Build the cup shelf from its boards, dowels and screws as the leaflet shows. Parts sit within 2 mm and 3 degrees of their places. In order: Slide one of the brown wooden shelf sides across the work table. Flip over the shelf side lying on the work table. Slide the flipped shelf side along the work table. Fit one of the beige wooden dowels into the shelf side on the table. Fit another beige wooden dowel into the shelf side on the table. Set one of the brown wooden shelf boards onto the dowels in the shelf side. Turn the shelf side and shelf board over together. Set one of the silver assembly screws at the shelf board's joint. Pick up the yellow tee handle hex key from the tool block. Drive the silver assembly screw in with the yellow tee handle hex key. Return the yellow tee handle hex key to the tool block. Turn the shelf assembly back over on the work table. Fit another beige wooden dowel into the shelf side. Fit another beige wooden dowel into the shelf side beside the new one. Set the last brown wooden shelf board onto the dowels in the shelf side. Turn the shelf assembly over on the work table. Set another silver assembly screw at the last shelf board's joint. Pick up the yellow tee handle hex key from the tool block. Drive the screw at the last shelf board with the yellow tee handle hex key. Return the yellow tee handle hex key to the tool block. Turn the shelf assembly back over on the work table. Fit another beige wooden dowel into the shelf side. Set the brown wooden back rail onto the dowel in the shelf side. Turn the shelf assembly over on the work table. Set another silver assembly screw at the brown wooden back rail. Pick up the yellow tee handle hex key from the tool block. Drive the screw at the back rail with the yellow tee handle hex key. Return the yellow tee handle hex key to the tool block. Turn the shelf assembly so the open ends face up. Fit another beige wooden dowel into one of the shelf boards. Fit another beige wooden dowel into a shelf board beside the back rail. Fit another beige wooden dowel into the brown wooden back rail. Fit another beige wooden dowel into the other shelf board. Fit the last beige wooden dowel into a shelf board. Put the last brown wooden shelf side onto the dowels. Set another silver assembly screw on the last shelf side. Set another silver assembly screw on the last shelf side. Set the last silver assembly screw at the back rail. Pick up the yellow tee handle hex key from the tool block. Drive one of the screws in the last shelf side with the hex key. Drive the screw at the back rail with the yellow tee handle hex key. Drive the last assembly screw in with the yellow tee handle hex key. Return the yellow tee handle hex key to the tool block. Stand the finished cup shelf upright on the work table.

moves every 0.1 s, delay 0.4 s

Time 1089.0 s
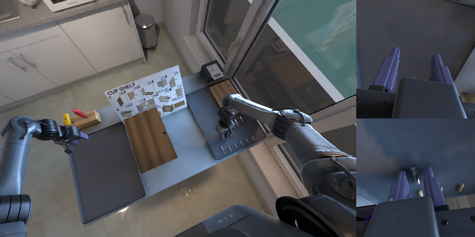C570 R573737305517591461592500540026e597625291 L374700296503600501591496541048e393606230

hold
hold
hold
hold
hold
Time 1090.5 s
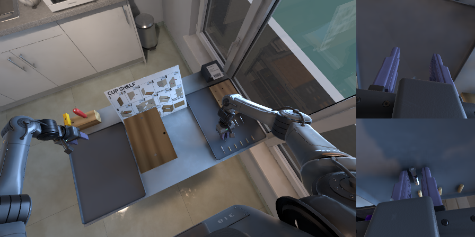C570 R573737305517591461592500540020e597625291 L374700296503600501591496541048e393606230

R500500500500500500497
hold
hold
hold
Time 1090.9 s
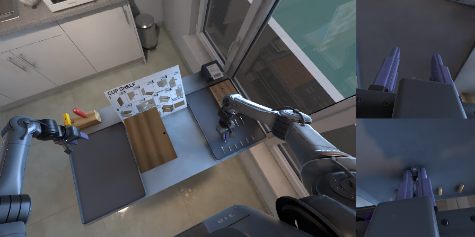C570 R573737305517591461592500540009e597625291 L374700296503600501591496541048e393606230

R500500500500500500497
R500500500500500500504
hold
hold
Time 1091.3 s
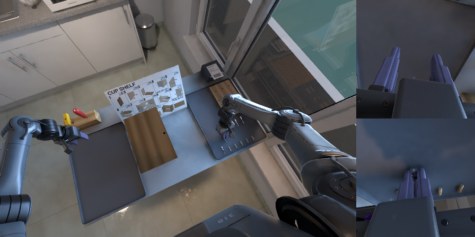C570 R573737305517591461592500540006e597625291 L374700296503600501591496541048e393606230

hold
hold
hold
R500496500
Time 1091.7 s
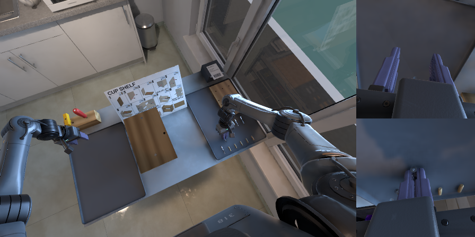C570 R573737305517591461592500540006e597625291 L374700296503600501591496541048e393606230

R500491500
R498485500501499502500
R495480500502497504500e520488501
R492476500503494508500
R489474501503492511500e529481500
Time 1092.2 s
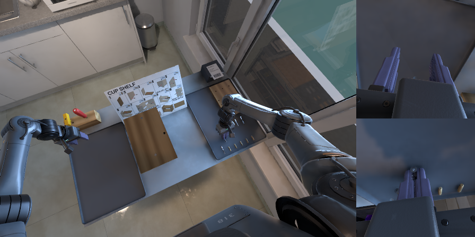C570 R573737305517591461592500540006e598625292 L374700295503600501591496541048e393606230

R488473500504490512500
R486472499505490513500
R486472498505490514500
R486472497504490514500
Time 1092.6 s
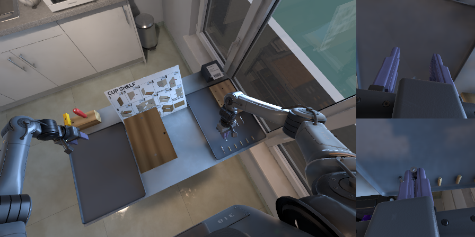C571 R568731301513593465589505545006e604622287 L371702290504600501591496542048e391608224

R486472500504491513500
R485474502504491512500
R482473504505490512500
R479471505505490513500
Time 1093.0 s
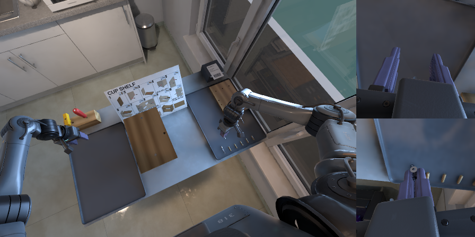C570 R565715305499596474579517559006e619611289 L374699295504600501591496541048e393606230

R479471506505490513500
R479470506505490514500
R479469505504490514500
R479469504505490513500
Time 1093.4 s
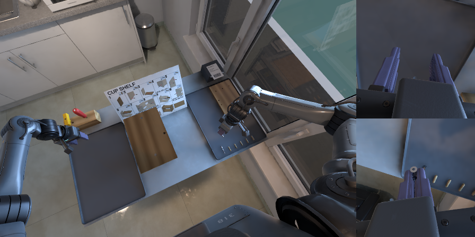C570 R558703305484596479565526571006e627603287 L374699295504600501591496541048e393606230

R480470504505490513500
R481472504504491513500
R481472504504491513500
R480470505505490513500
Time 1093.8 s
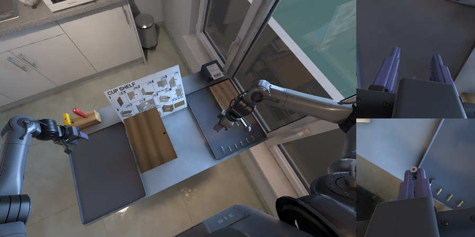C570 R549689308467593483547532582006e631597287 L374699295504600501591496541048e393606230

R479469504505489513500
R479469504505490513500
R481470504505491513500
R481471504505491513500
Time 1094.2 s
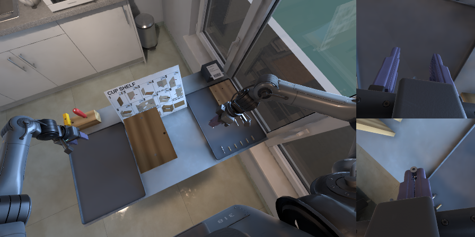C570 R540676310452586484528533590006e634592286 L374699295504600501591496541048e393606229

R478474500505490512500
R473477496505490513500
R469481491504490513500
R467485486504490513500
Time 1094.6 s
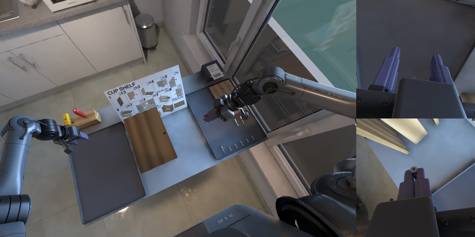C570 R531662312439577482507528596006e635589286 L374699295503600501591496541048e393606229

R466487484505490513500
R466488482505490513500
R467489483505491512500
R469490485504492511500
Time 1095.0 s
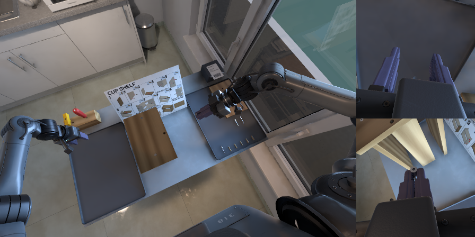C570 R520652310428565477487520597006e633592288 L374699296503600501591496541048e393606229

R471495487503493509500
R473501488503495507500
R475506489502497504500
R478509490501499502500
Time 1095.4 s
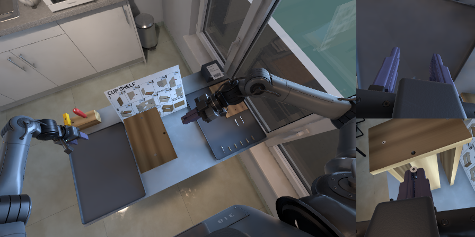C570 R505647303421553470470508595006e627600290 L374699296503600501591496541048e393606230

R483510493500499502500
R488510495
R493508497
R497507498
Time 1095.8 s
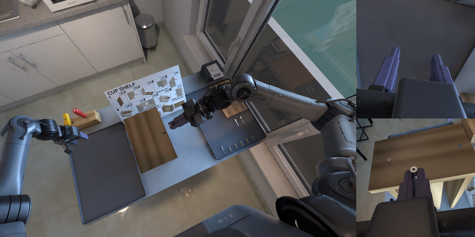C570 R492647297418545465461501592006e618608292 L374699295503600501591496541048e393606230

R500506500
R501504501
hold
hold
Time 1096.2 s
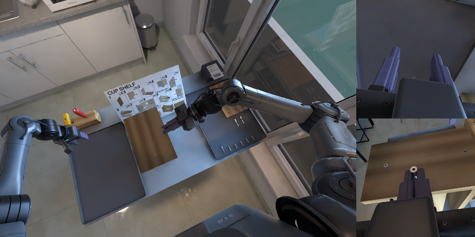C570 R486651295417544464460500592006e613613293 L374699296503600501591496541048e393606230

R500500500501500500500
hold
hold
hold
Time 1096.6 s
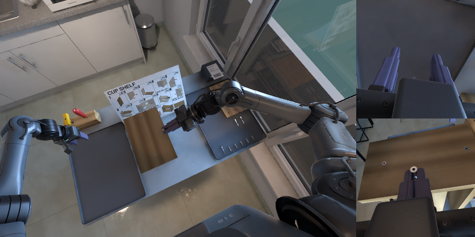C570 R486653295417544464460500592006e613613292 L374699296503600501591496541048e393606229

R500500499
R500501499500500499500
hold
hold
R500501500
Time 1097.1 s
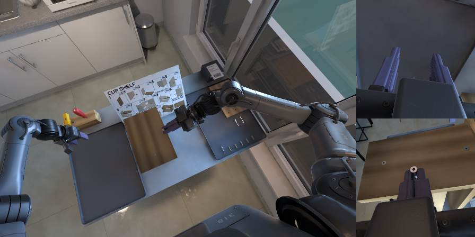C570 R486653295418544465460499592006e613613292 L374699296503600501591496541048e393606230

hold
R500502499
hold
R500502500
R500502500
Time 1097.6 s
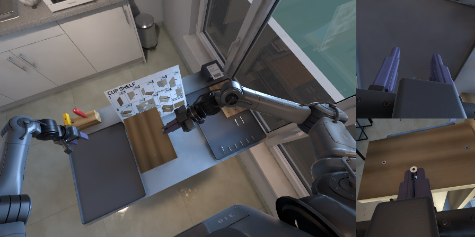C570 R486653294418545465460500592006e613613292 L374699296503600501591496541048e393606229

R500502500
R500502500
R500502500
R500502500
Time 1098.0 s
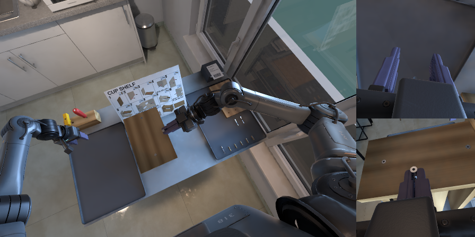C570 R486654294418545465460500592006e613614292 L374699296503600501591496541048e393606230

R500502500
R500503500
hold
R500502499
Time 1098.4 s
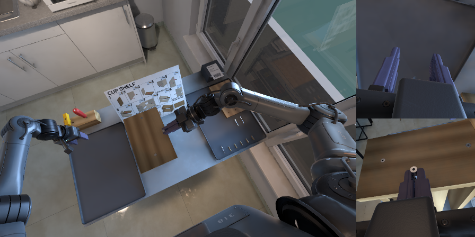C570 R486655294418545465460500592006e613614292 L374699296503600501591496541048e393606229

R500502500
R500503500
hold
hold
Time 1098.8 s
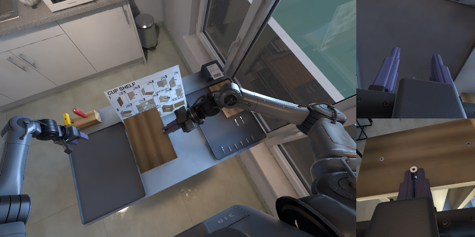C570 R486656294418545465460500592006e613614292 L374699296503600501591496541048e393606229

hold
R500500499500500500518
hold
hold
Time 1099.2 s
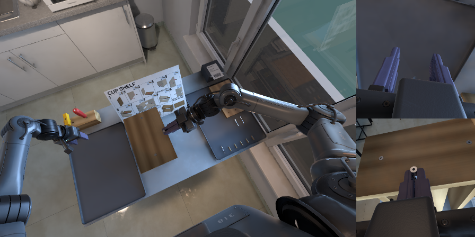C570 R486657294418545465460500592006e613615292 L374699296503600501591496541048e393606230

hold
hold
hold
hold
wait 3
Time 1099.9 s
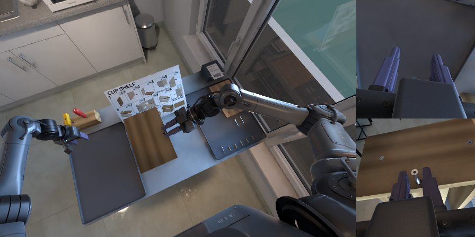C570 R486657294418545465460500592024e613615292 L374699295503600501591496541048e393606230

R500499501
hold
R503499502
R506497503
R512494505
R518492507
R523493507499500502519
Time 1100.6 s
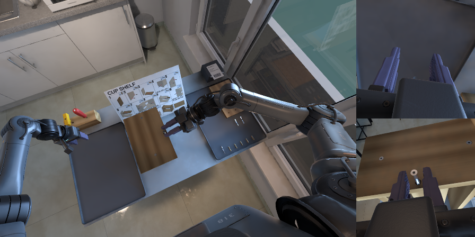C570 R487656295418545465460500592024e613615292 L374699296503600501591496541048e393606229

R526496504497500505500
R530502502496500508500
R534509499496500510500
R534516496495500512500
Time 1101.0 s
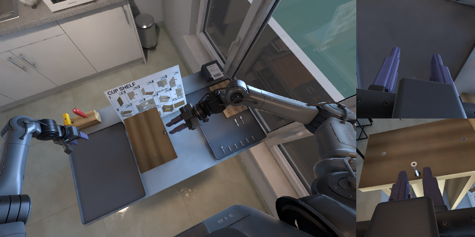C570 R493653297418544465460500592024e617611291 L374699296504600501591496541048e393606230

R532523492495500512500
R526530490495500511500
R518535489496500509500
R513537488496500508500
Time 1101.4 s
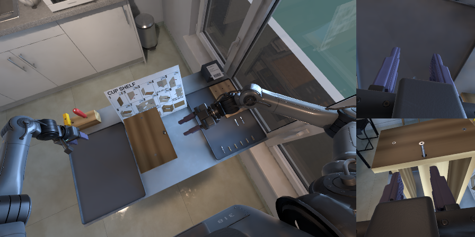C570 R507655297413531463461500592043e627606285 L374699296504600501591496541048e393606229

R512536488497500507500
R512536488497500507500
R512537489497500506500
R509531491498500505500
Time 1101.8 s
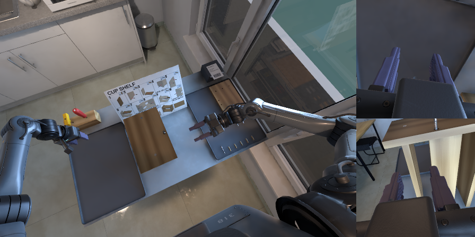C570 R517669293409515461460500592043e629608280 L374699296503600501591496541048e393606229

R506519494499500503500
R503510497499500502500
R502504499
hold
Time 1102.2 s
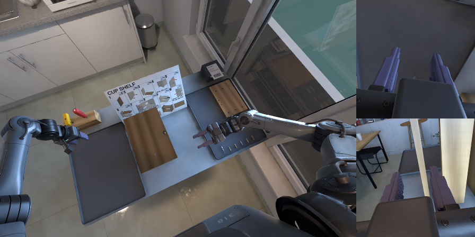C570 R523686287408503461461500592043e623617278 L374699295503600501591496541048e393606230

hold
hold
B503502500
B513506500
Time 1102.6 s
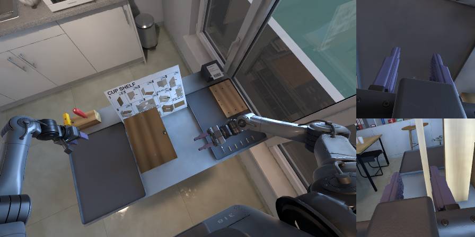C570 R524689286408500461461500592043e619620279 L374699295503600501591496541048e393606230

B526512501
B538517501
B547521501
B551524501
B552525501
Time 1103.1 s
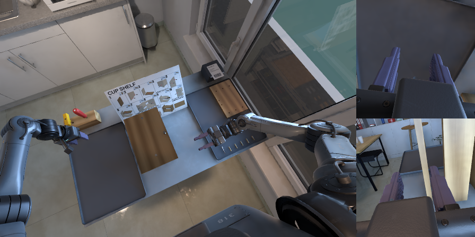C570 R524689287408500461461500592043e618620280 L373700296504600501591496541048e392606230

B549523501
B541519501
B531514501
B519509501
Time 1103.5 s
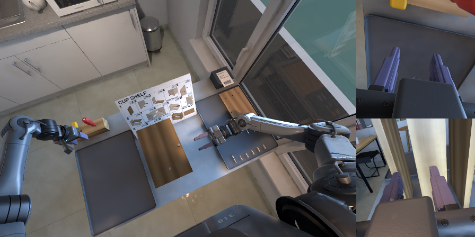C571 R519689284409500459459500591043e614620278 L368699290503600502590496543048e388606225

hold
hold
hold
hold
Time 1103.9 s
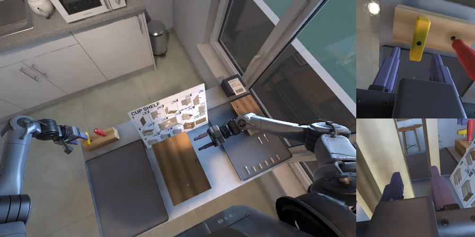C571 R522694280408500460460500592043e618625272 L372704289503600502591496542048e392611222

hold
hold
hold
L501503501
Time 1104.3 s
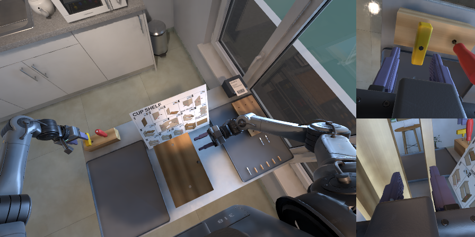C571 R524694275409500459459500591043e619624269 L374704282504600501590496542048e394610217

L502507502500500501500
L504512503499501501500
L504516504499501501500
L503516505
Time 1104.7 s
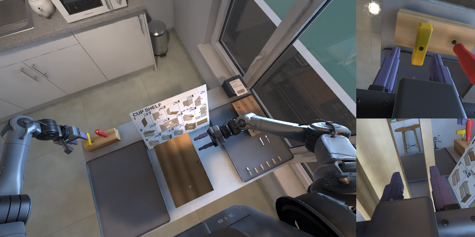C571 R520692283409500459459500591043e615623277 L369702290503600501590496543048e389609225

L502516502500500501500
L501515501
L501515500
L500515500
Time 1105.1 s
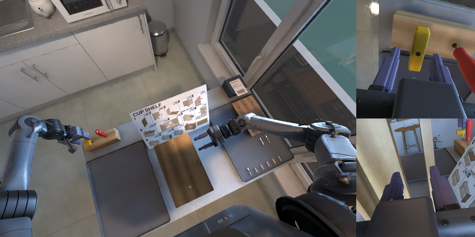C571 R520692283409500459459500591043e615623277 L371707292502600501591498542048e393610228

L500516500500500500460
L501514500500500500460
L501511500500500501460
L499506500500500501460
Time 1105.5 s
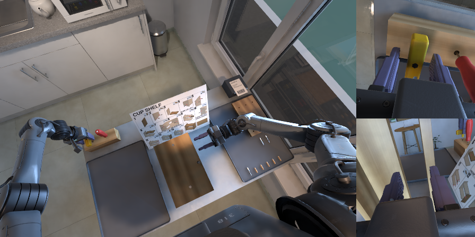C571 R520692283409500459459500591043e615623277 L371714292502600500591498542048e397612232

L499502500500500500471
hold
hold
hold
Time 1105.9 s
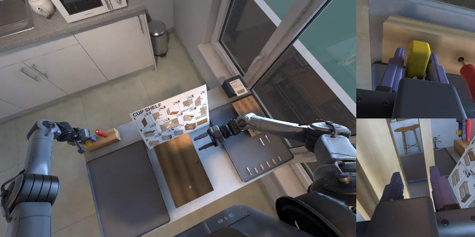C571 R520692283409500459459500591043e615623277 L372720292501600500591499542029e402612237

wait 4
L499500501
L499498501e497499498
L499493501500500501500
L498485500500500501500
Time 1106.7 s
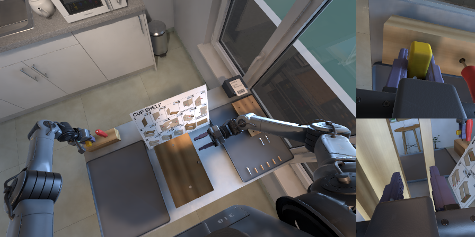C571 R520692283409500459459500591043e615623277 L372720292502600500591499542026e404612239

L498477500
L499472500
L500469500
L500467500
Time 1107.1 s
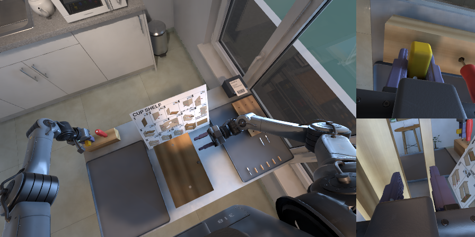C571 R520692283409500459459500591043e615623277 L371718292501600500591499542026e402611238

L500464500e484486488
L501461498500501500500
L504458496500503500500e484483488
L507457494499504500500e482478489
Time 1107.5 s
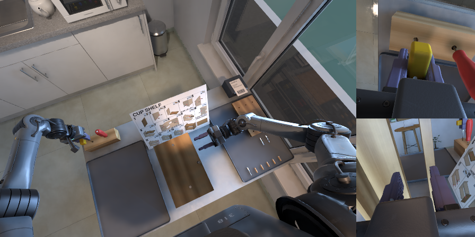C571 R520692283409500459459500591043e615623277 L371706292500600500591500542026e392610228

L509455495500503500500e481469492
L511454496500503499500e482460495
L518457499499504499500e486458500
L526463501499504499500e491463504
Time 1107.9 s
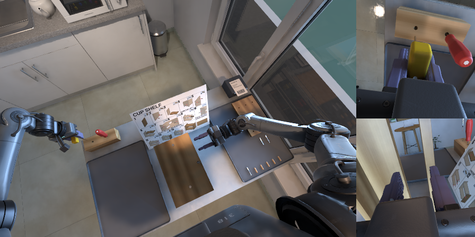C571 R520692283409500459459500591043e615623277 L372688291500600501592500539026e385604222

L532466503499504499500e496466507
L535466505500505500500e499467510
L537467506500505500500e502469513
L538468505499504499500e505469514
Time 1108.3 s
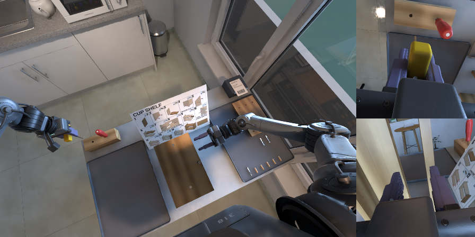C571 R520692283409500459459500591043e615623277 L379669290500600501594500534026e377588219

L537468505499504499500e507466515
L536468505500505500500e509463514
L536469505500505500500e511462514
L538470504500504499500e515461515
